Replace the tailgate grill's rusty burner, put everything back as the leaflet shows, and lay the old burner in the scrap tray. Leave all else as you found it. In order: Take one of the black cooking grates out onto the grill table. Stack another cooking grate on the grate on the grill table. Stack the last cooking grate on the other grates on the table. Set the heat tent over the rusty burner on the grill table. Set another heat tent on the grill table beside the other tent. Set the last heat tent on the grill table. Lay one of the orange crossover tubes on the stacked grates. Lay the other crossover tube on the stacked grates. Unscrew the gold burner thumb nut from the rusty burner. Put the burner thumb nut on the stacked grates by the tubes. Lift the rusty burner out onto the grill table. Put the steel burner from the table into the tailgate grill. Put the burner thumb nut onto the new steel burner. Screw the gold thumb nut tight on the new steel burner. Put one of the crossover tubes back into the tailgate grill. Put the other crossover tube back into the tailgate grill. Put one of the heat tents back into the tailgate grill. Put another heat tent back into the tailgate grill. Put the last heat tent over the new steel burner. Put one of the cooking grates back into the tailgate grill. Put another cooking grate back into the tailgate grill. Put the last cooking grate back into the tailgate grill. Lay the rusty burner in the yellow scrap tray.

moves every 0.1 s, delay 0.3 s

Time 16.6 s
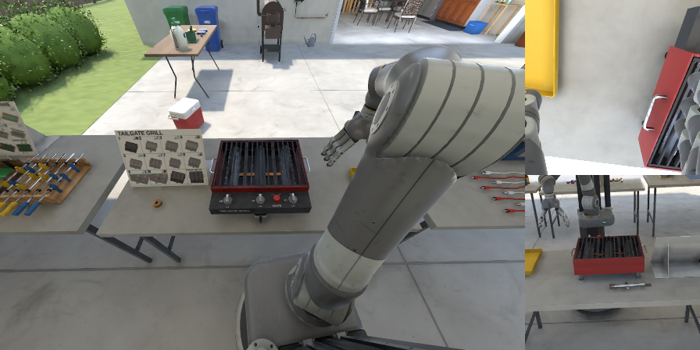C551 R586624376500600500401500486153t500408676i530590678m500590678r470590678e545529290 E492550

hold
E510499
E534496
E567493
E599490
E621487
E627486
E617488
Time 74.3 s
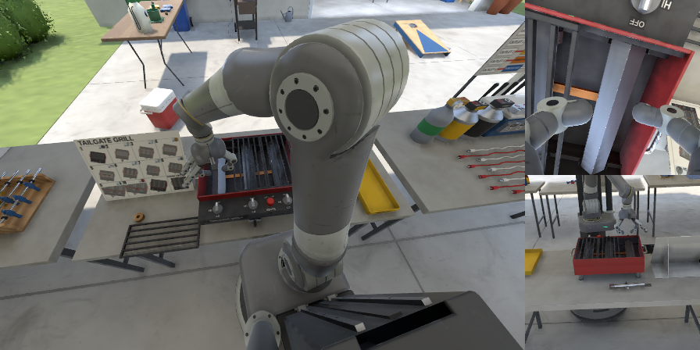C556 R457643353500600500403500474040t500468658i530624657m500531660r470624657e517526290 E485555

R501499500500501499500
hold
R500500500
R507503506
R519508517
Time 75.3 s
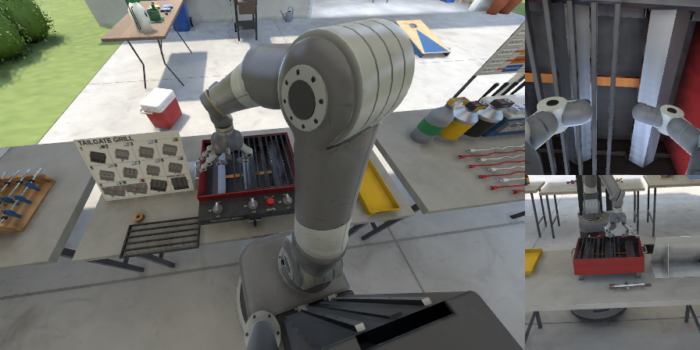C556 R472646366500600499401500488040t500468658i530624657m500531660r470624657e519527296 E485555

R512508509
R502506501
R499506499
R500504500
R500502500
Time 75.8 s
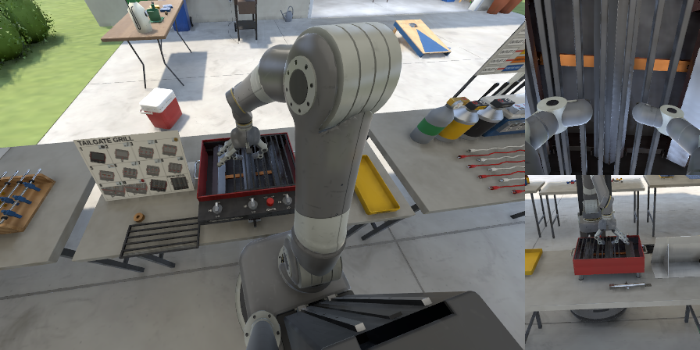C556 R484652376500600499401500488040t500468658i530624657m500531660r470624657e520529302 E485555

hold
hold
hold
hold
hold
hold
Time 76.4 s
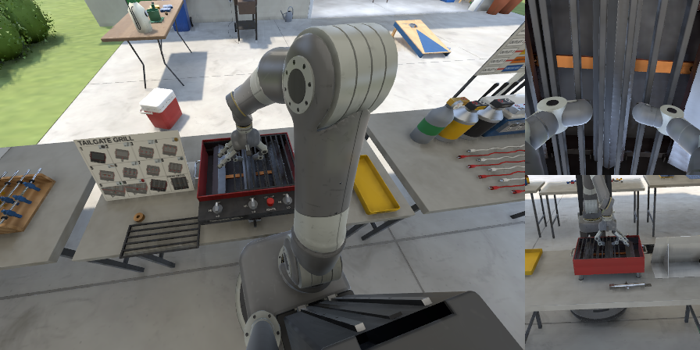C556 R483653376500600499401500488040t500468658i530624657m500531660r470624657e520529302 E485555

hold
R500502500
R500503500m500499500
R499503500
R499503500
R500503500
R500503500t500501500
R500502500
R500502500t500504500m500496500
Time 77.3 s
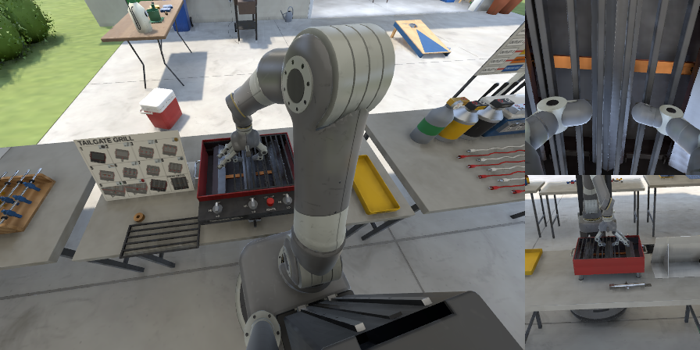C556 R483655376500600499401500488039t500468658i530624657m500530660r470624657e520530303 E485555

R501502500t500505499i500498501m500492497r500498502
Rt500503500i500500499m500497500r500500499
R500501500t500505499i500498501m500492497r500498502
Rt500507498i500495505m500489496r500495505
Rt500510496i500494505m500484493r500493506
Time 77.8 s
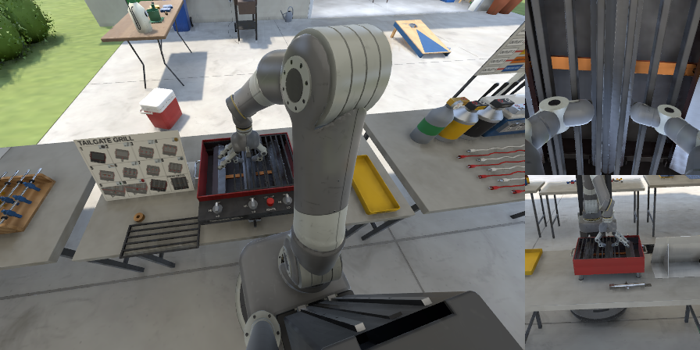C556 R483656376500600499401500488031t500471657i530623658m500525659r470624658e520530304 E485555

Rt500500501i500503498m500503502r500504496
Rt500501500i500503497m500498500r500504496
R501501500t500503499i500497502m500493498r500501499
R500502500t500504498i500492506r500495504
Rt500503499i500492506m500494498r500494505
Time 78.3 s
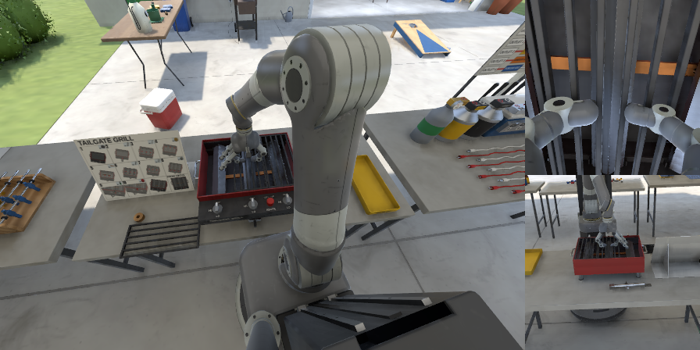C556 R483656376500600499401500488026t500474657i530621660m500523659r470620661e520530304 E485555

Rt500502499i500492506m500495499r500494504
Ri500492505m500496500r500498501
Rt500501500i500492505m500497500r500501499
Ri500497502m500498500r500500499
Ri500503498r500500499
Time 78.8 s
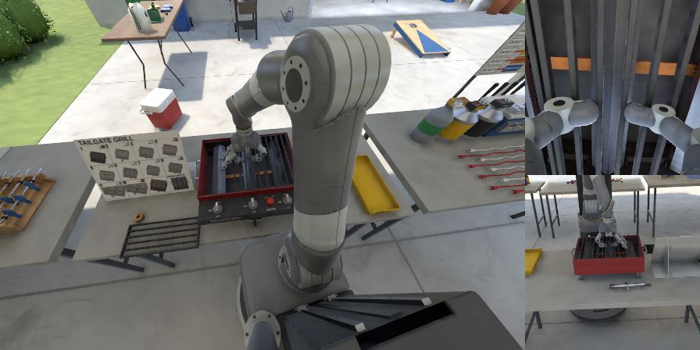C556 R483656376500600500401500488026t500474657i530612666m500522659r470611668e520530304 E485555

Rt500505498i500506497m500491496r500501499
Rt500512494i500503498m500480489r500501500
Rt500520490i500496503m500469481r500495503
Rt500521488m500467478r500492505
Rt500522488i500492505m500466478r500492505
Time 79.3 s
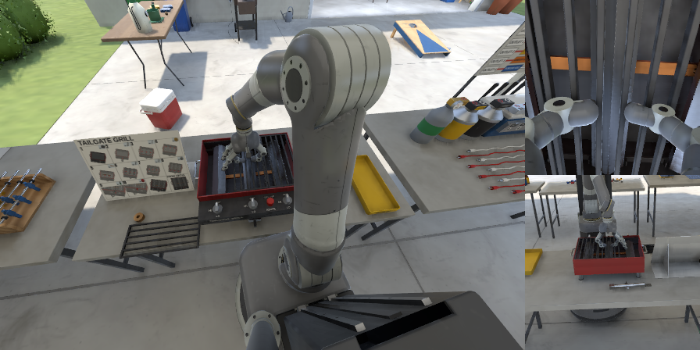C556 R483656376500600500401500488026t500474657i530612667m500522660r470612666e520530304 E485555

Ri500493504r500492505
Rr500492505
Ri500495502
Ri500495502
hold
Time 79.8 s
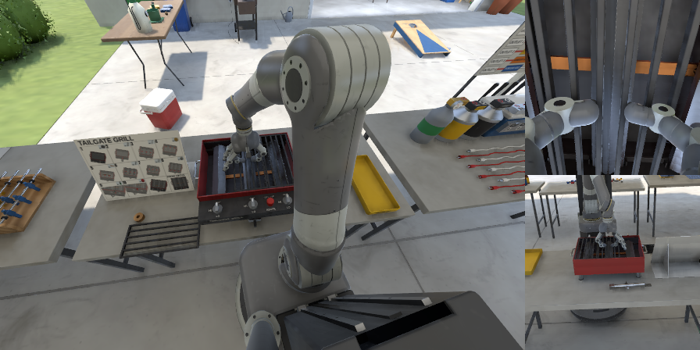C556 R483656376501600500401500488025t500474658i530603672m500522660r470603673e520530304 E485555

Ri500495502m500466477
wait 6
R501501500
R501500500
R501499500
hold
R500498500
R500497500
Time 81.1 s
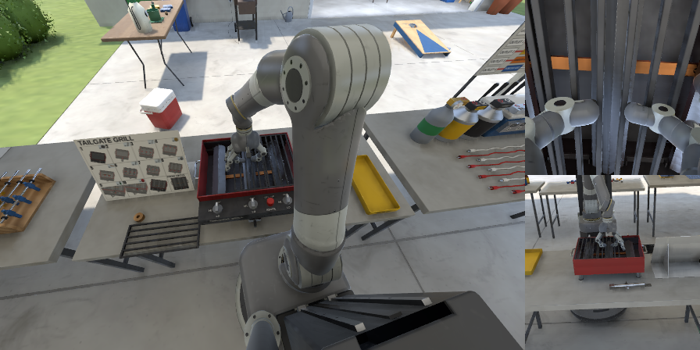C556 R483656376501600499401500488025t500475658i530595676m500522661r470598676e520530304 E485555

hold
R500496500
R500495500
hold
R500494500
R500494500
R500494500
R500495500
R500495500
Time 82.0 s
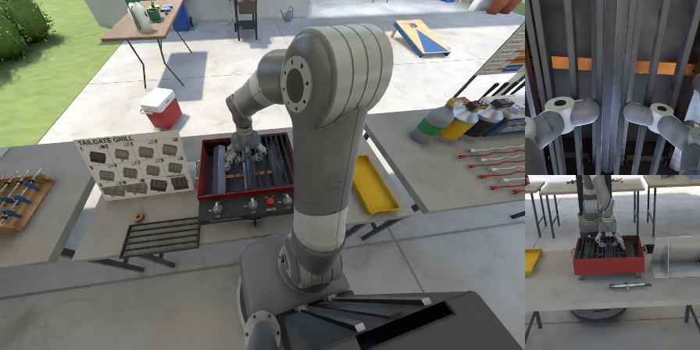C556 R483655376500600499401500488024t500474660i530595676m500521661r470598676e520529303 E485555

R499490500
R499489500
R500490500
R500492499
R499492499
